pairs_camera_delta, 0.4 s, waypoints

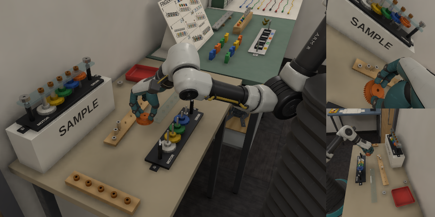R -54 16 813, -3 81 59, -86 -33 40, 23, tips 15 27 124, 24 65 125, 6 66 125, -11 43 56, -22 42 51. Base. Camera 608, 0 -81 -59

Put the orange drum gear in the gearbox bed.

position x=+107 y=-52 z=+66 rotation rx=+0.4 ry=-0.2 rz=-0.6 grip=-15 thumb thumb_x=+0 thumb_y=+9 thumb_z=-2 index index_x=-1 index_y=-3 index_z=-1 middle middle_x=+0 middle_y=-4 middle_z=-1 ring ring_x=+0 ring_y=+0 ring_z=+0 little little_x=+0 little_y=+0 little_z=+0 | base forward=+0 left=+0 turn_left=+0.0
